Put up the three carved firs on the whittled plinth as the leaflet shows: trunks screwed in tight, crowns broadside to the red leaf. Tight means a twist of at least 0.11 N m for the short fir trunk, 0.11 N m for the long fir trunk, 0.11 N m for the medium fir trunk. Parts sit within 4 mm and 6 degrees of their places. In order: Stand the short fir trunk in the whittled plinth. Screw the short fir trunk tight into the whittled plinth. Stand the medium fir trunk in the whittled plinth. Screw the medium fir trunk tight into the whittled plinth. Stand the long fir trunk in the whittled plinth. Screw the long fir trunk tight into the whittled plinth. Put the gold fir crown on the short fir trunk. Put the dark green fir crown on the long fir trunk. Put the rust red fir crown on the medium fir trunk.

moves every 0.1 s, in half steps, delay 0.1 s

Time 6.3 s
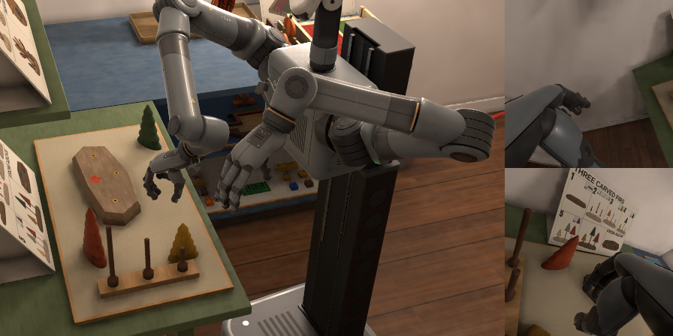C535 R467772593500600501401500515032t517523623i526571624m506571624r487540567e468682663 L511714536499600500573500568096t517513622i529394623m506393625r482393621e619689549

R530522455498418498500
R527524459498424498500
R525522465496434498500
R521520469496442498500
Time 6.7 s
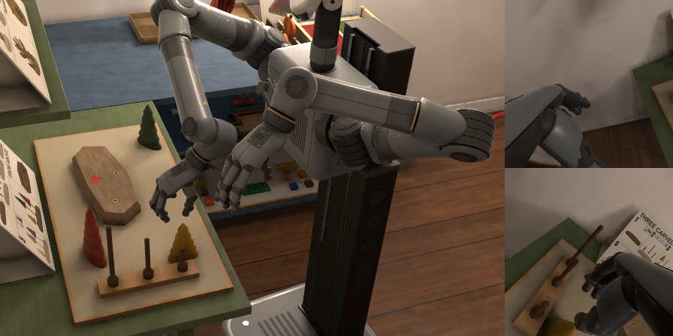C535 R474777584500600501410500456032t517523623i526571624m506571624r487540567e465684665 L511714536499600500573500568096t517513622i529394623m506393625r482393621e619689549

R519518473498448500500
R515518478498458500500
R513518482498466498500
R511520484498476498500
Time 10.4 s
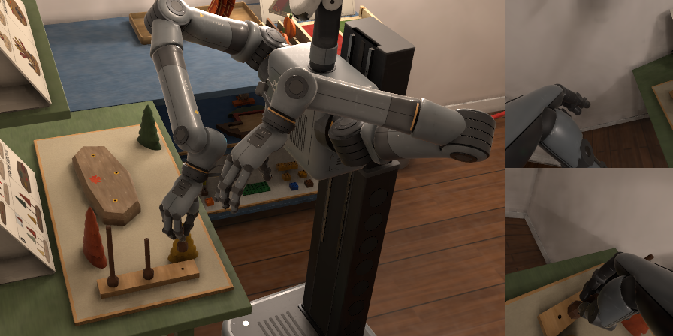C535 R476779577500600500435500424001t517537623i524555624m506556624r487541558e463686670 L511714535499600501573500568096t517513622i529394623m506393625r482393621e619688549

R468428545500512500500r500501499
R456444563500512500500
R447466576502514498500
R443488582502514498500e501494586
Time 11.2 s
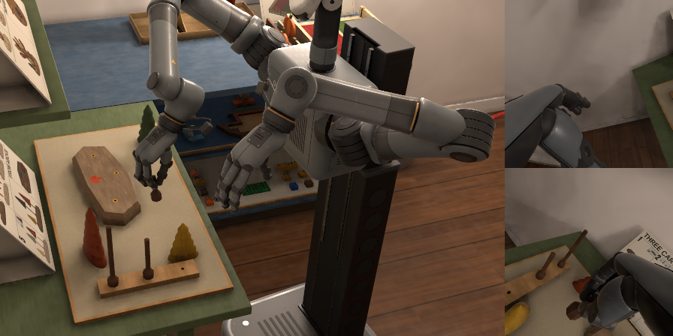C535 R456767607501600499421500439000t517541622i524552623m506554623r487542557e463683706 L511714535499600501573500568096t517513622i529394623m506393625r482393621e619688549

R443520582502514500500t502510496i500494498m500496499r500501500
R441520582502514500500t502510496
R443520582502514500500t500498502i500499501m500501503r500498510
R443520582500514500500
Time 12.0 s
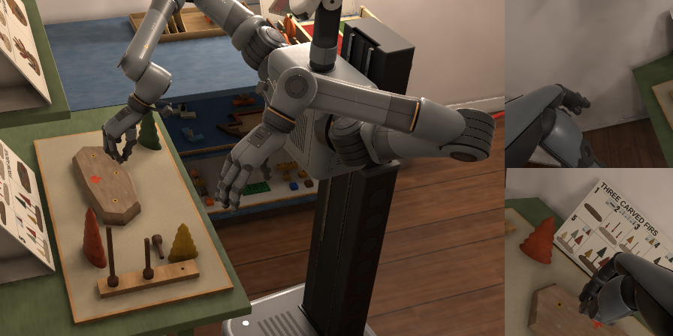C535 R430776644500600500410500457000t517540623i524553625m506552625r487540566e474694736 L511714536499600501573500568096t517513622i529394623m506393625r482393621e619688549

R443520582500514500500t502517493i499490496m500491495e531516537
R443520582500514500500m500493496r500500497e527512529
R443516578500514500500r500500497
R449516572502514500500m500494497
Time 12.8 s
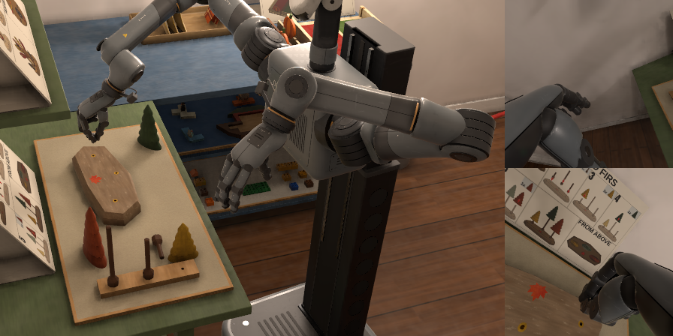C535 R408784676501600500403500475000t516543622i524551624m506549623r487540559e482700746 L511714536499600500573500568096t517513622i529394623m506393625r482393621e619689549

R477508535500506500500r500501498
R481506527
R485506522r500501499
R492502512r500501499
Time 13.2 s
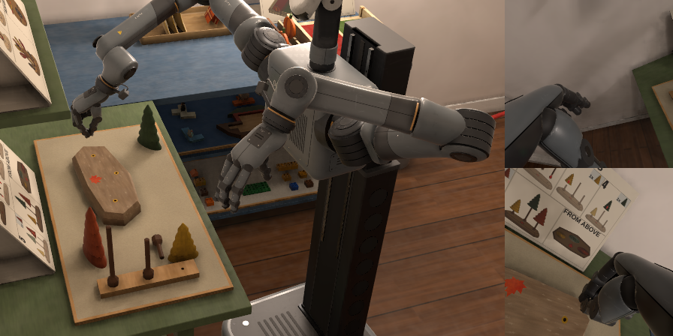C535 R403786683501600500403501478000t516543622i524551624m506549623r487541557e483701747 L511714536499600500573500568096t517513622i529394623m506393625r482393621e619689549

R498500504r500501499
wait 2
Rt502513495i499495498m500496498
Rt501499501i501510503m500492491r500500501
Rt499477504i502526504m500487474r500499503
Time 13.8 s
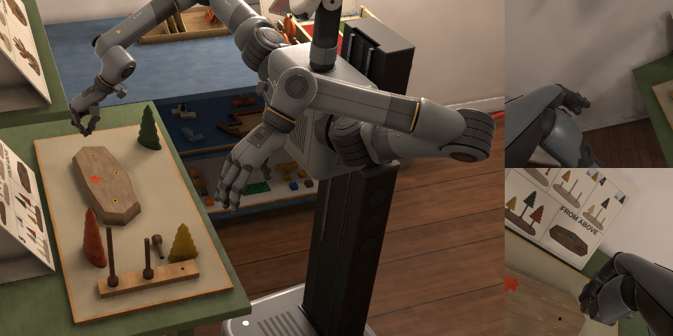C535 R402786684501600500403501478000t516543622i524552624m506549623r486543556e483701747 L511714536499600500573500568096t517513622i529394623m506393625r482393621e619689549

Rt500453502i504541502m500491459r500499505
Rt498457500i504540498m500500460r500500507
Rt501469497i502527496m500506478r500499506
Rt501481496i502516496r500499505
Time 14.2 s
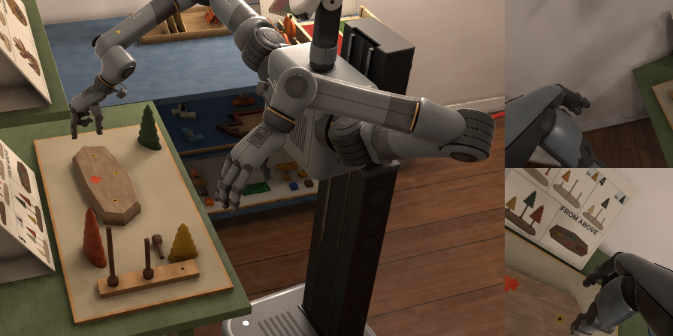C535 R402786684501600500403501478049t516502625i528594627m506540580r487542562e483701747 L511714536499600500573500568096t517513622i529394623m506393625r482393621e619689549

Rm500502497r500499504
Rt500493498
hold
R506500492t500505501i499490501
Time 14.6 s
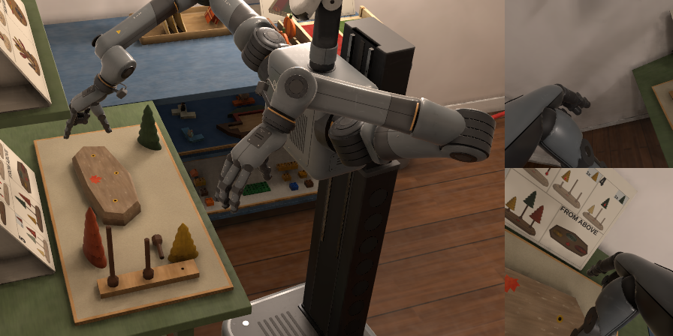C535 R402786684501600500403501478070t517488622i529605624m506544575r487541567e483701747 L511714536499600500573500568096t517513622i529394623m506393625r482393621e619689549

R517502477t500511501i499485501
R525504461t500516502i499486501
R532506453500498500500t500514501i499488500
R538508445t500512500i500495500
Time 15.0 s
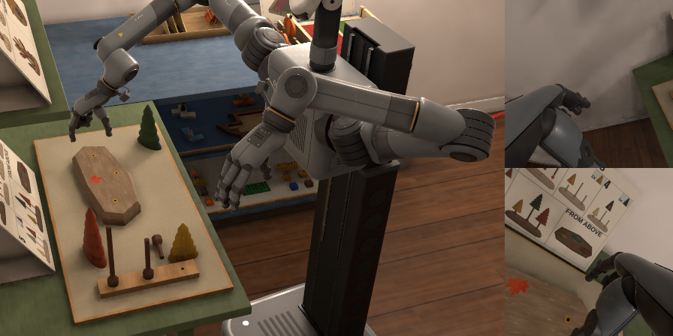C535 R406786678501600499403500477051t517500624i528590625m506544575r487541567e481700746 L511714536499600500573500568096t517513622i529394623m506393625r482393621e619689549

R544508437502498500500t500504500i500496500
R551510428502498502500t500503500i500497500
R557512418500498500500r500500499
R561512412500496500500t500508500i499492500m500500498r500500498
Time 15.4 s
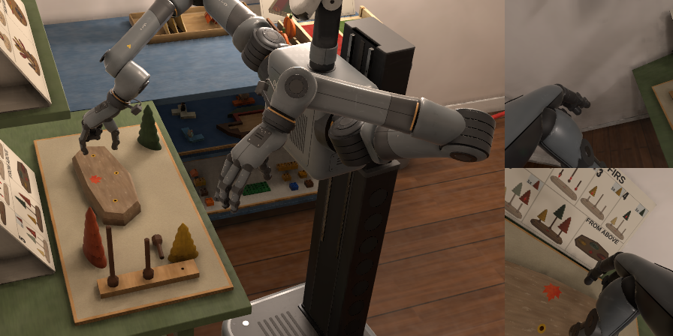C535 R417789664500600500403500476040t517507624i527584625m506544575r487541567e474698739 L511714536499600500573500568096t517513622i529394623m506393625r482393621e619689549

R563512412t500502500i500499500m500500501r500499500
R561510414500498500500t500504500i500494500m500500499r500499500e452488428
R559510412500498500500t499498500i500503500m500500501r500500501e453486422
R561512412500496500500e455492414
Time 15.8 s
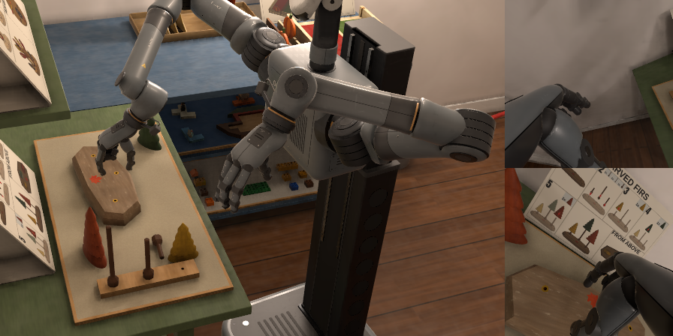C535 R430791644500600500403500474034t517511624i527579625m506544574r487540567e464696724 L511714536499600500573500568096t517513622i529394623m506393625r482393621e619689549

R563512412t500498500
R561512414500498500500
R559512416500498498500
R555510420500496498500
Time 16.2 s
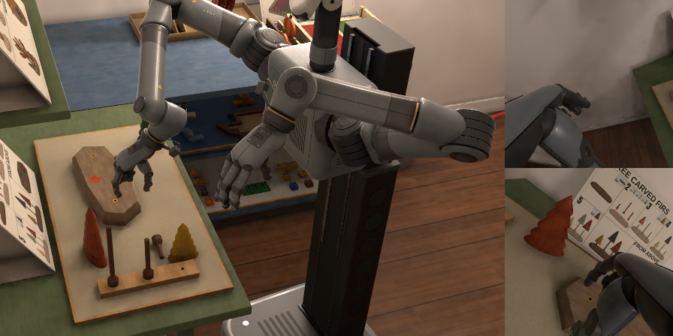C535 R443794625500600500404500472037t517510624i527583625m506544575r487540567e456697703 L511714536499600500573500568096t517513622i529394623m506393625r482393621e619689549

R551508428
R544508435
R538508445498498500500
R534506453
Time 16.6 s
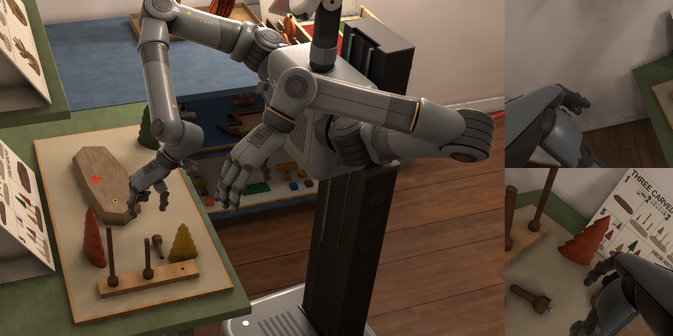C535 R454796609500600501404500471037t517510624i527583625m506544575r487540567e454700686 L511714535499600500573500568096t517513622i529394623m506393625r482393621e619689549

R527504461
R519502475
R508502490500498500500
hold
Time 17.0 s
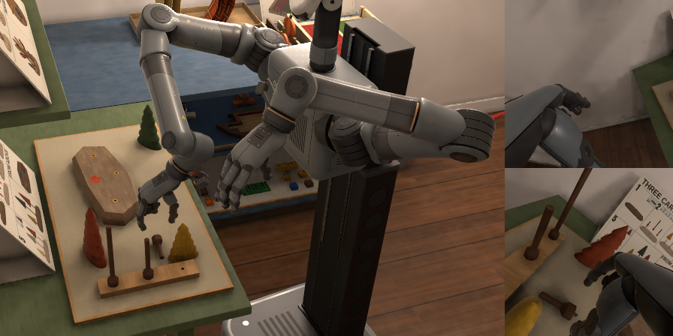C535 R459797602500600500405500470037t517510624i527583625m506544575r487540567e454702680 L511714535499600500573500568096t517513622i529394623m506393625r482393621e619689549

hold
hold
R492520504t500504500i500495500
R488540506
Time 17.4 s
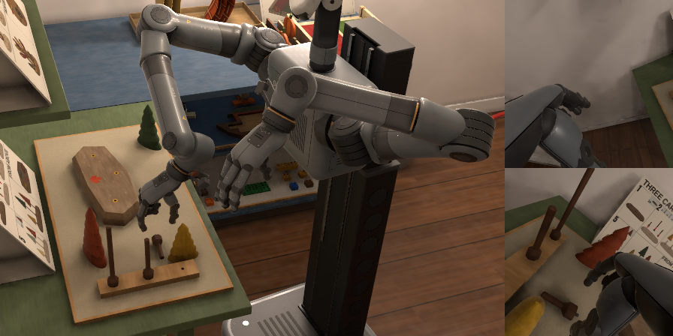C535 R459797602500600500405500469037t517510624i527583625m506544575r487540567e454703680 L511714536499600500573500568096t517513622i529394623m506393625r482393621e619689549

R490544504t500504500e496520490
R496538502t500503500i500497500e498516486
R500532500t500503500
R502528500t500498500i500499500
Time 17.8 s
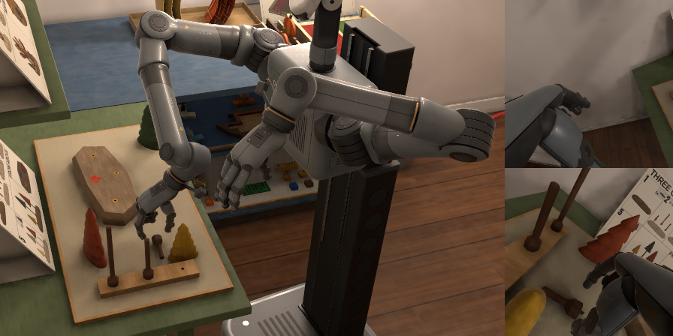C535 R457807603500600500405500469030t517514624i526577625m506544575r487540567e453707677 L511714536499600500573500568096t517513622i529394623m506393625r482393621e619689549

R502522500t500505499i499493499m500500499r500500499
R500516502t500501500i500499500m500500501r500499500
R498508500t500505499i500495499m500500499r500500499
R500504500t499500500i500503500m500500501r500500501
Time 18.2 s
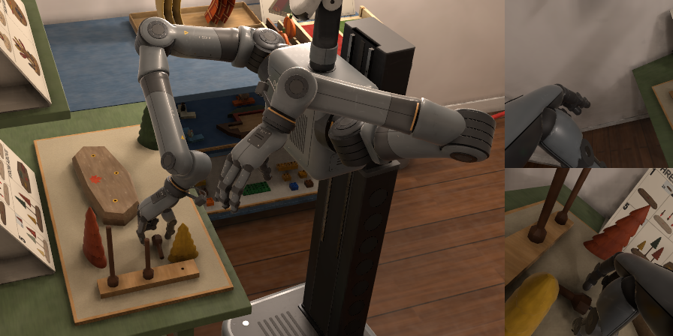C535 R457811603500600500405500469026t517517624i526574625m506544575r487540567e453709676 L511714535499600500573500568096t517513622i529394623m506393625r482393621e619689549

hold
Rt500499500
Rt500499500
hold
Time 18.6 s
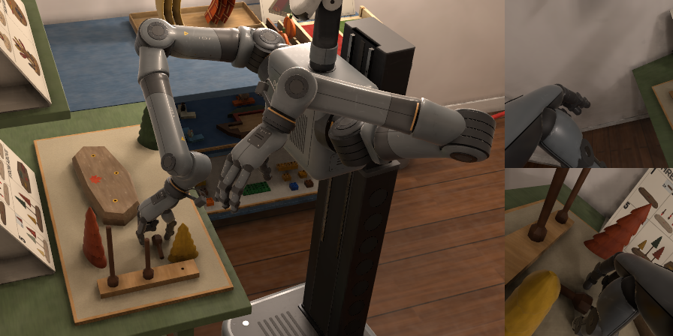C535 R457811603500600500405500469027t517517623i526576625m506544575r487540567e453710676 L511714536499600500573500568096t517513622i529394623m506393625r482393621e619689549

Rt500503500i500498500
Rt500509500i499492500
Rt500512500i499489500
Rt500511500i499489500
Rt501502499i500497499m500500499r500500499
Rt501511497i499489496m500500497r500500497
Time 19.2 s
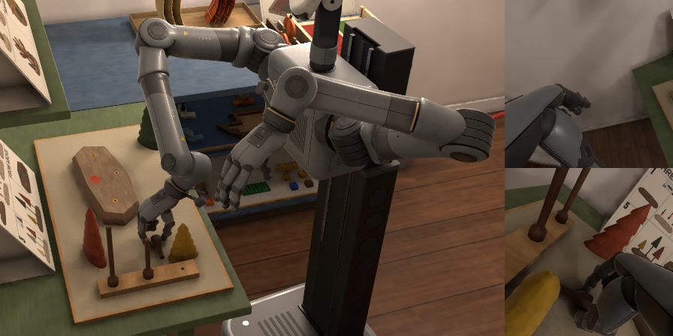C535 R457811603500600500405500469011t516527624i525566625m506544575r487540567e453709676 L511714536499600500573500568096t517513622i529394623m506393625r482393621e619689549

Rt502522493i498479492
Rt503528490i498475489m500500497r500500497
Ri498476490m500500497r500500497
Rt507527490i498475489m500500497r500500497
